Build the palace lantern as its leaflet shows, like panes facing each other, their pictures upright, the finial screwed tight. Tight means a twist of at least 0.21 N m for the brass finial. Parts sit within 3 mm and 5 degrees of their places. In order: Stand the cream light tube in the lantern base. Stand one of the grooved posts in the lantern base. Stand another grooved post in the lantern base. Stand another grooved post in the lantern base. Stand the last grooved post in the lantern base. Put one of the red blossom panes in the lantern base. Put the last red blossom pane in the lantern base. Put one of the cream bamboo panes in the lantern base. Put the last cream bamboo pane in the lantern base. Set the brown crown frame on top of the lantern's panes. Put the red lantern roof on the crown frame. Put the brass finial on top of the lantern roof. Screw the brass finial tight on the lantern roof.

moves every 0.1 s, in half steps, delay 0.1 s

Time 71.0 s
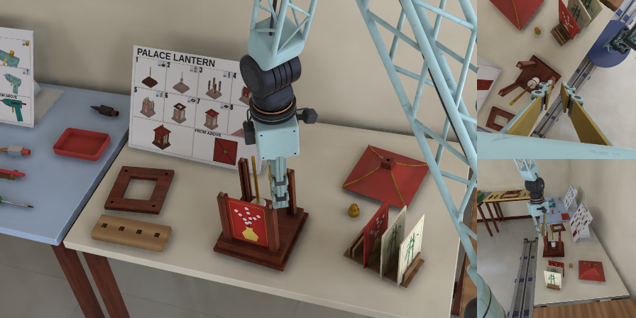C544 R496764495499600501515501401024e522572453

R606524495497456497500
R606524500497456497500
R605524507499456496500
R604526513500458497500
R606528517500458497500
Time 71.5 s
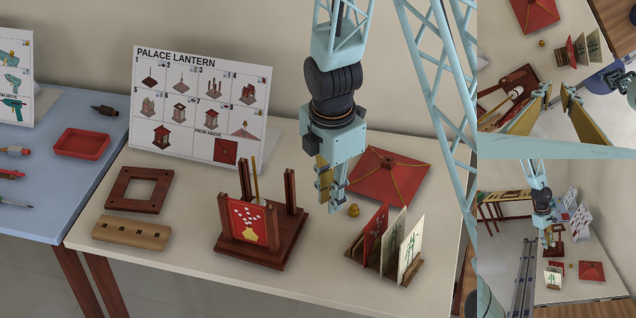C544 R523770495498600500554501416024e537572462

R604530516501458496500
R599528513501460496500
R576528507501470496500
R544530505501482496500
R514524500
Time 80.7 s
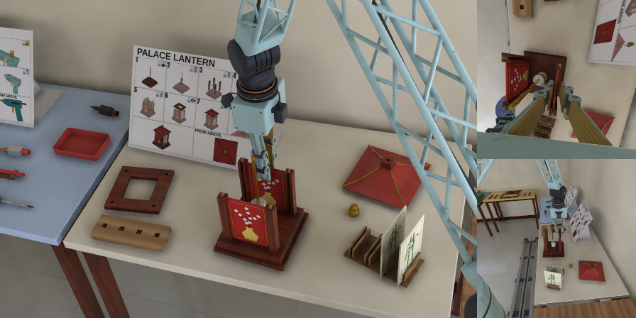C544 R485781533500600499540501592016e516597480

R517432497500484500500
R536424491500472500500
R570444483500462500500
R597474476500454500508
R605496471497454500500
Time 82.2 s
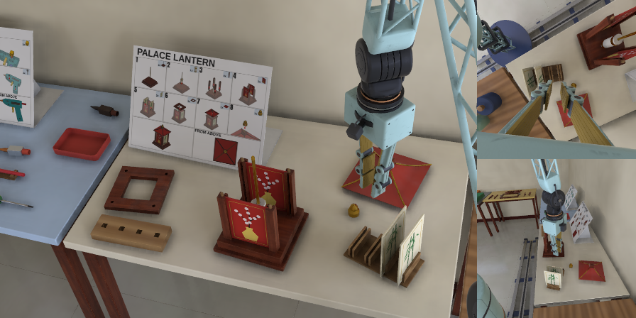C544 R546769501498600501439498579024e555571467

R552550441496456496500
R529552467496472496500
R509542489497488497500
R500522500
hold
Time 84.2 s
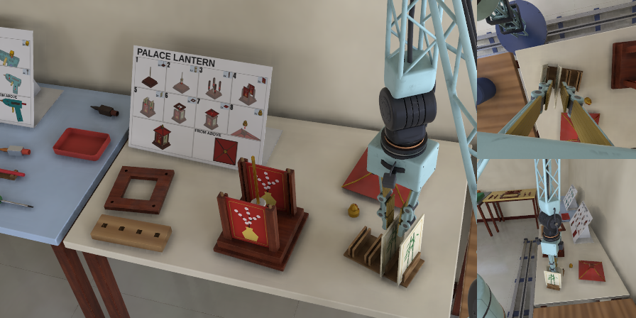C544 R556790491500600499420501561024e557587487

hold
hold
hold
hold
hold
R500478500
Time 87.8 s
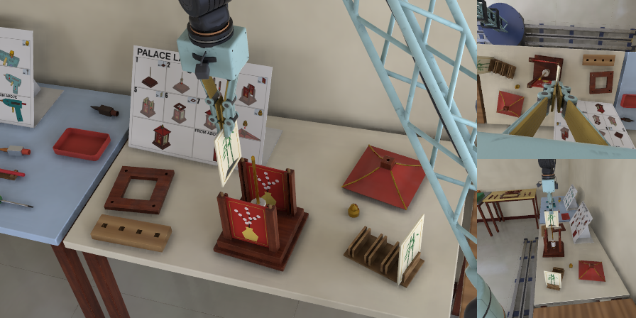C544 R466738525500600500408500540002e518575455

R500502500
hold
hold
R500512500
R501522501
R501524501
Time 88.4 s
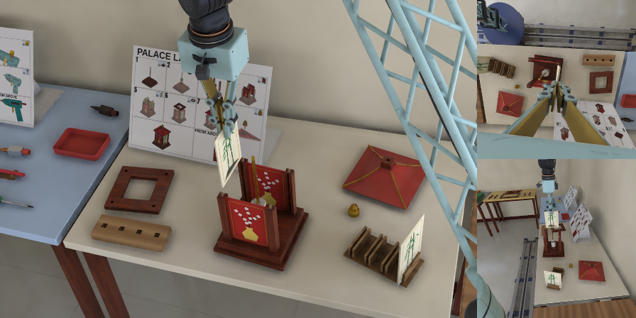C544 R466739525500600500408500540002e518575455

R500516500
R500512497
R500512497
R501512499
R500512500
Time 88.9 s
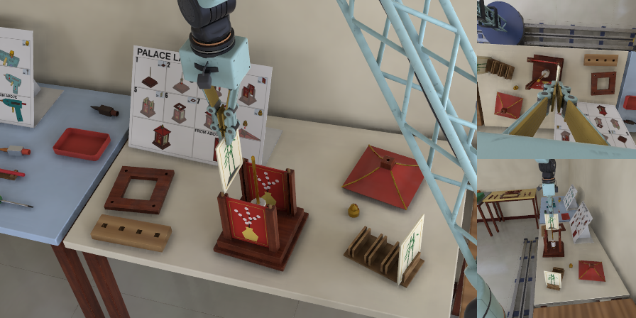C544 R466744525500600500408500540002e516577457

hold
hold
hold
hold
R501520501
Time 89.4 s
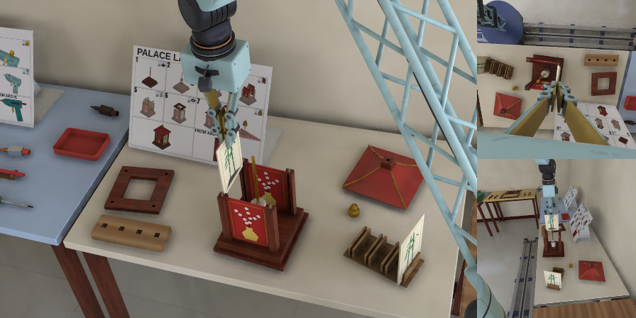C544 R466746525500600500408500540002e516578458

R501540501
R500560500
R500566497
R500570497
R499572499
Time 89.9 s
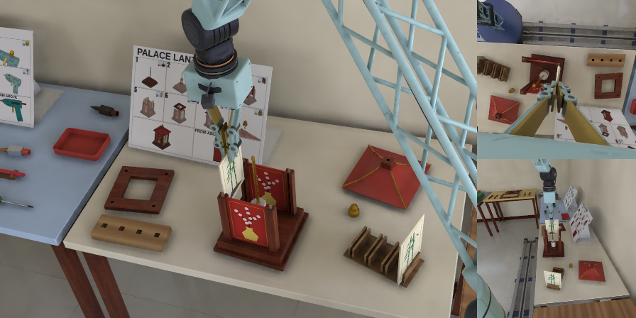C544 R466759524500600499408500540002e512584463

R499572499
R499570501
R500560500
R501548501
R501536501
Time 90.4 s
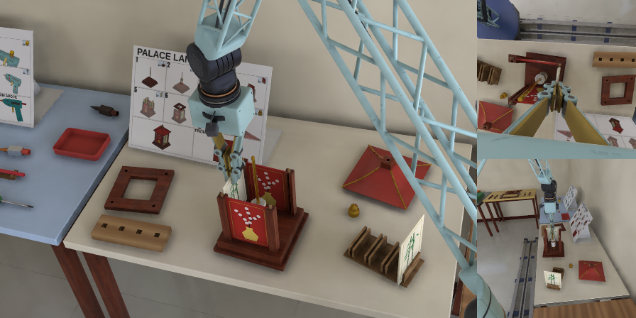C544 R466777525500600499408500540002e506594471

R501526501
R500514500
hold
hold
R500504500500500500514
R500504500500500500510
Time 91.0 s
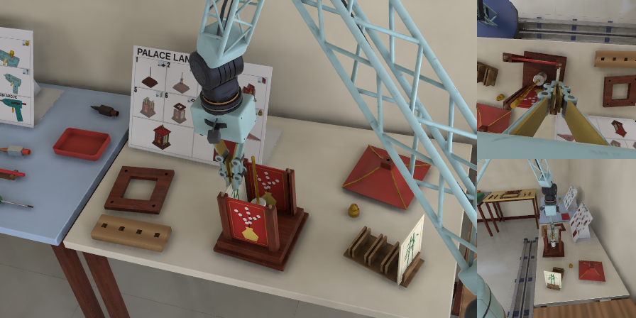C544 R466781525500600500408500540002e504598473

hold
hold
R500486500
R499466501
R497436500
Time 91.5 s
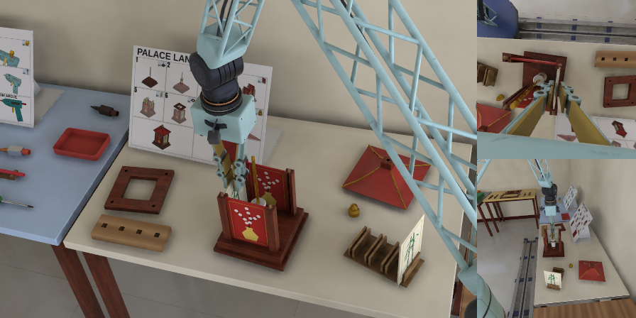C544 R466781525500600500408500540016e504597473

R497406497
R500388497499504499500
R504384499499506499500
R513392496499506499500
R528398489499506499500
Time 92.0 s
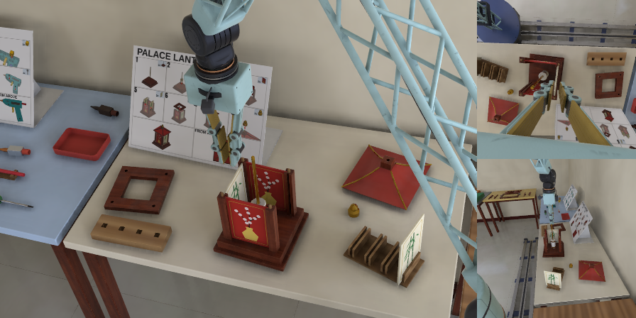C544 R466757524499600500409499542016e512583462

R554422478499508499500
R583456467496508499500
R601492461496508499508
R605520459497508497500
R601538458497506497500
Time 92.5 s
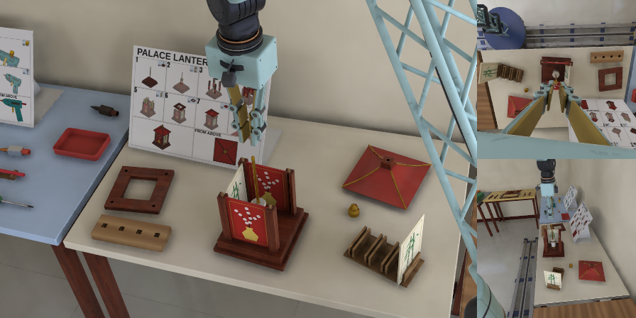C544 R482740518499600500412499548016e527569451

R597542459497504497500
R594542459497506497500
R591544456499506496500
R593548458499506496500
R598546461
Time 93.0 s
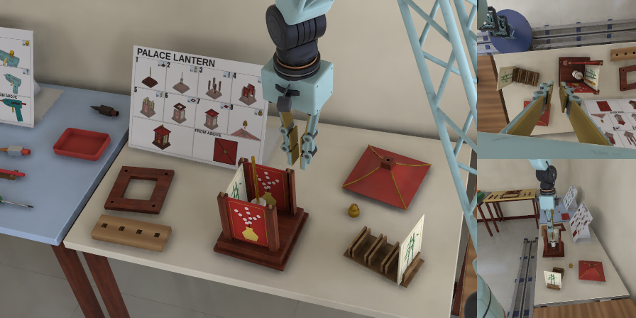C544 R508751507499600500415499552024e537566452

R600546462500504497500
R600546462500506497500
R597546459499506496500
R598546458499506496500
R600544454499506496500
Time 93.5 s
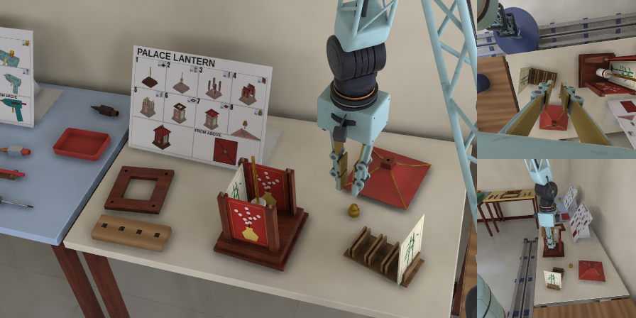C544 R534763497498600500417499556024e548568460

R603542451
R600544454497504497500
R593544460497506497500
R570540471
R534538481499500499500
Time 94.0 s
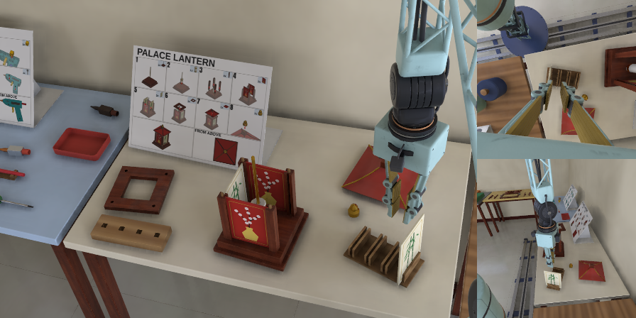C544 R560775486499600500420500561024e563573471

R509528492
hold
hold
hold
hold
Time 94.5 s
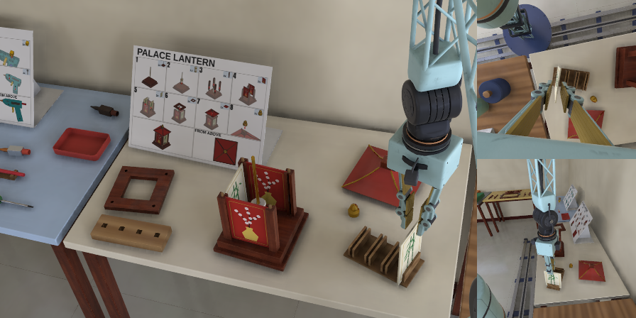C544 R565780484500600499421500561024e566578478

R500512503
R501524504
R503536506
R503538503
R503534503
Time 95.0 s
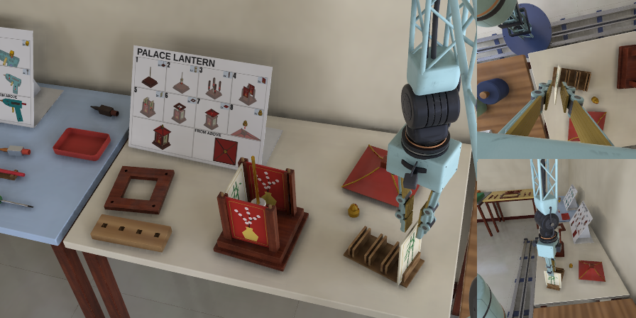C544 R565785484500600499420501561024e566582482

R501524504
R500510500
hold
hold
R500500500500500500476
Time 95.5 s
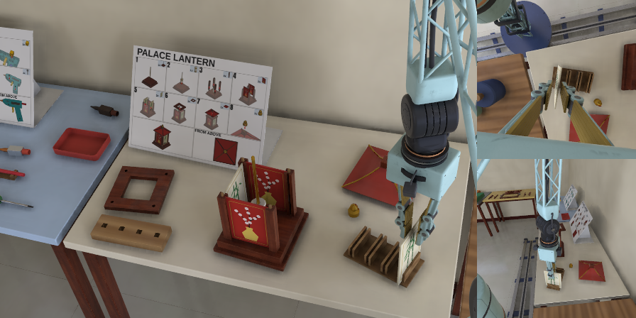C544 R565790485500600499420501561024e565587488

hold
hold
hold
hold
hold
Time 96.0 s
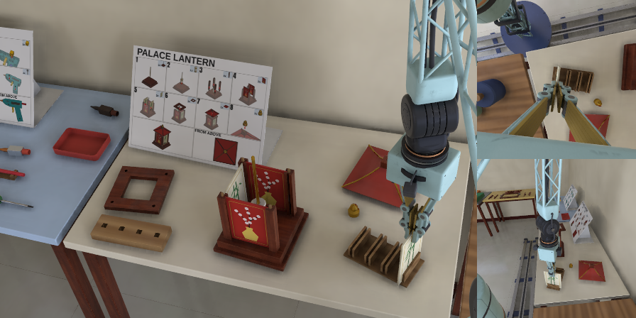C544 R565790485500600499420501561003e565587488

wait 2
R499480501
R497456503
R491430503
R481418510500498500500
R456420518500496500500
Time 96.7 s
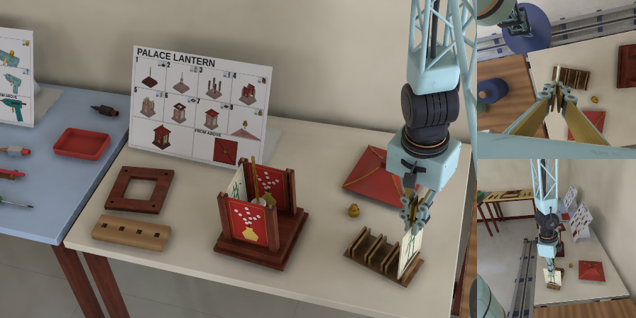C544 R565782485500600499420500561002e565579479

R429432527500492500500
R413446534500492500500
R410452534499490501500
R410452534500490503500
R408450534499490504500
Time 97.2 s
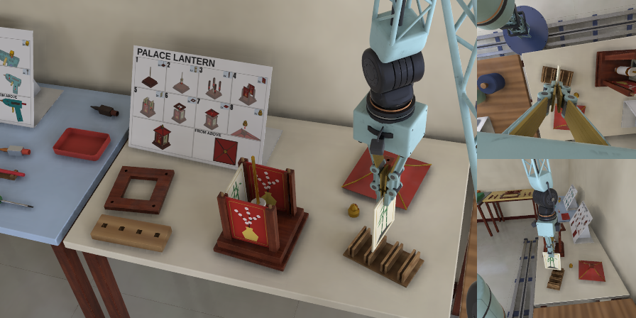C544 R547764492502600500417502556002e555566460

R406450535500492506500
R406450538500492506500
R403452535501490504500
R399450534500490503500
R400452535500490503500
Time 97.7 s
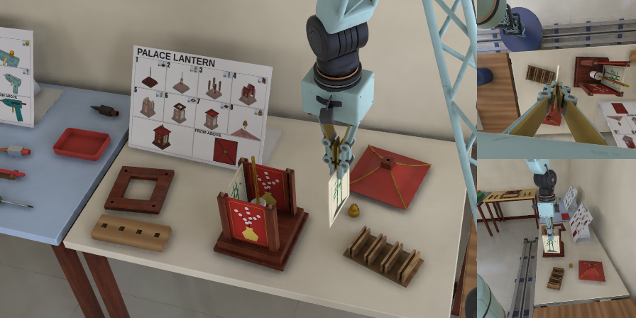C544 R523750501501600500413502549002e545562450

R405454537499490504500
R410454537500490506500
R415454538501492504500
R434474530501494504500
R460500519
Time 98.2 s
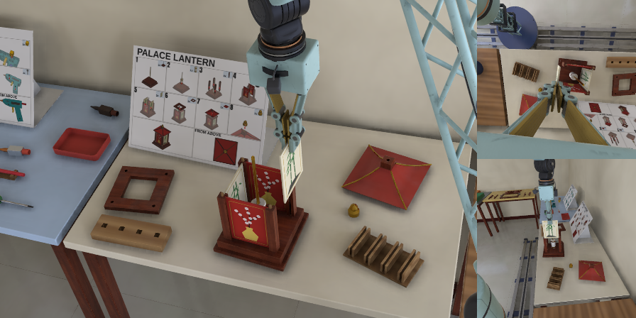C544 R498737510501600499409502541002e536562445

R483514511501498504500
R496510504
R500506503
hold
hold
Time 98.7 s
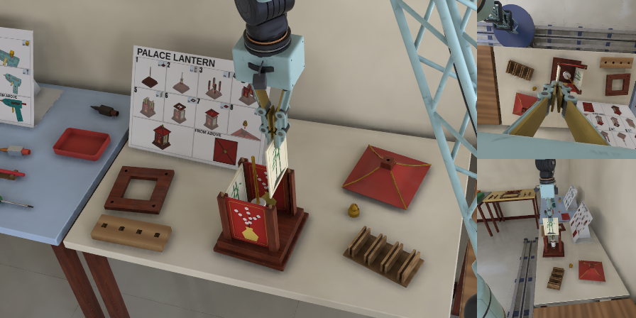C544 R493738513500600500408500540002e533564447

R500512497
R501524496
R501528499
R501520499
R501516499
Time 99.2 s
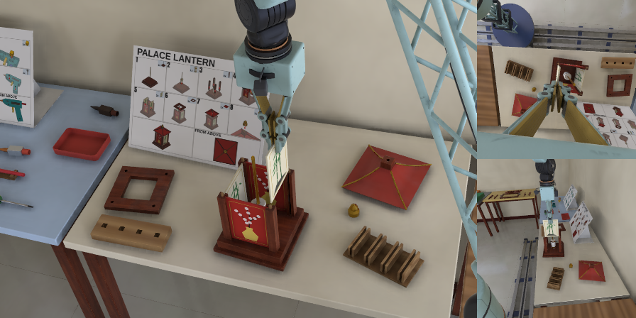C544 R493742513500600500408500540002e532566449

R500516500
R499516501
R499516501
R500510500
hold
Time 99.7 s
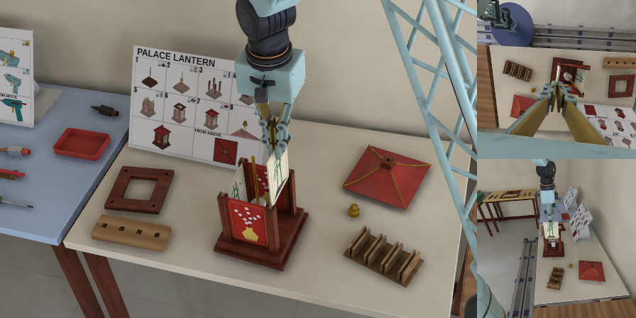C544 R493746513500600500408500540002e530568452

hold
hold
R500518500
R500540500
R496560501
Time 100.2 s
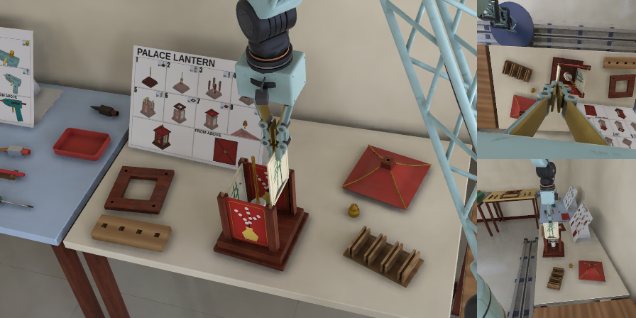C544 R493748513500600500408500540002e530569453

R496568501
R499572501
R500574503
R500572500
R499568499
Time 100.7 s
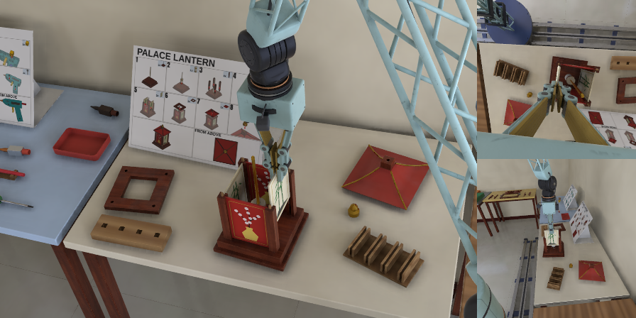C544 R493766513500600499408500540002e523579464

R500558500
R501546501
R501532501
R500522500
R499510499
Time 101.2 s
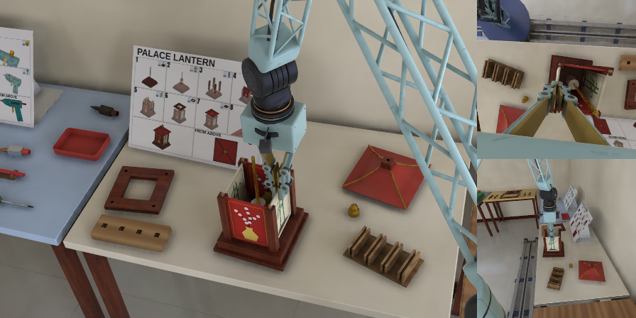C544 R493781513500600499408500540002e518588473

hold
hold
R500504500500500500514
R500504500500500500510
hold
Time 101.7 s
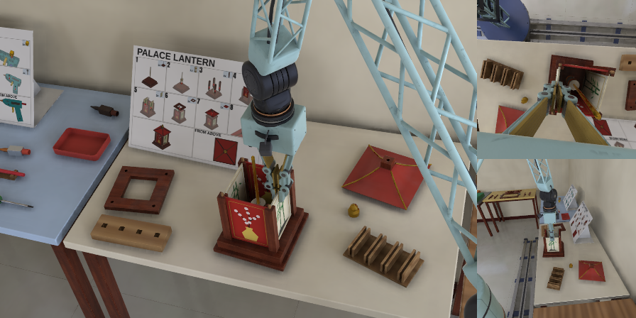C544 R493781513500600499408500540002e518589473

hold
hold
hold
R501488501
R504466501
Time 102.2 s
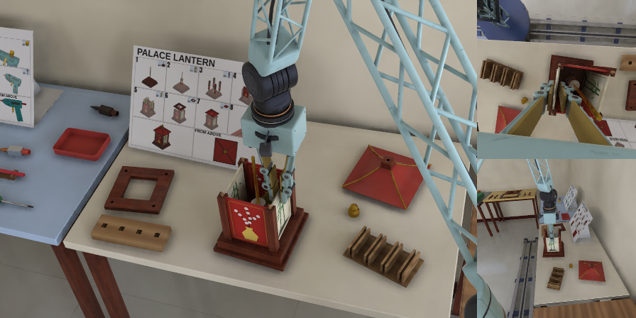C544 R493782513500600500408500540016e517589473

R503438500
R499412499500498500500
R494398500
R493394504499496499500
R484402515
